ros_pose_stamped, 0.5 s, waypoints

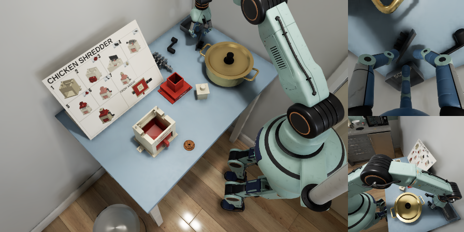R 407 -475 79, 0 0 -100, 99 -11 0, 31, tips 0 -24 146, 21 12 147, -21 12 146. Base. Camera 318 470 961, 11 -47 -88, -98 -21 0
pose: {position: {x: 0.4072, y: -0.4753, z: 0.0791}, orientation: {x: 0.745, y: 0.667, z: 0.001, w: 0.002}}
gripper: {position: 0.0313}
thumb: {thumb_x: 0.0000, thumb_y: -0.0236, thumb_z: 0.1464}
index: {index_x: 0.0205, index_y: 0.0117, index_z: 0.1465}
middle: {middle_x: -0.0206, middle_y: 0.0117, middle_z: 0.1464}
base: {forward: 0.0000, left: 0.0000, turn_left: 0.000}

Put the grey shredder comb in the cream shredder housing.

pose: {position: {x: 0.4058, y: -0.4732, z: 0.0440}, orientation: {x: 0.745, y: 0.667, z: 0.001, w: 0.002}}
gripper: {position: 0.0315}
thumb: {thumb_x: 0.0000, thumb_y: -0.0237, thumb_z: 0.1464}
index: {index_x: 0.0204, index_y: 0.0117, index_z: 0.1465}
middle: {middle_x: -0.0205, middle_y: 0.0119, middle_z: 0.1463}
base: {forward: 0.0001, left: 0.0001, turn_left: 0.000}
